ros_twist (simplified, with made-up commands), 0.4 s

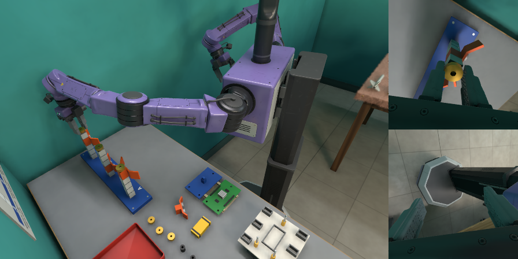R 255 -222 192, -49 -1 -87, -86 16 48, 94. L 642 413 187, 0 0 -100, 4 -100 0, 29. Base. Camera -142 796 758, 40 -65 -64, -87 -49 -6

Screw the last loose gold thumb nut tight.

right_twist: {linear: {x: 0.000, y: 0.000, z: 0.000}, angular: {x: 0.00, y: 0.00, z: 0.00}}
right_gripper: {position: 0.094}
left_twist: {linear: {x: 0.000, y: 0.000, z: -0.001}, angular: {x: 0.00, y: 0.01, z: 1.24}}
left_gripper: {position: 0.044}
cmd_vel: {linear: {x: 0.000, y: 0.000}, angular: {z: 0.000}}
